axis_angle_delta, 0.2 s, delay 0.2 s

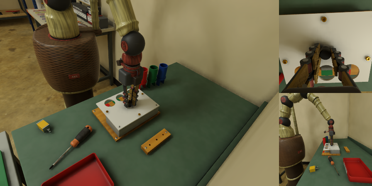R 560 211 89, 0 0 -100, 29 -96 0, 23. Base. Camera 1033 9 581, -68 36 -64, 40 91 9

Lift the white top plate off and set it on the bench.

position: 0.0 0.0 0.6; rotation: -0.80 0.60 0.11 0.1; gripper: 1.2
base: 0.0 0.0 0.0
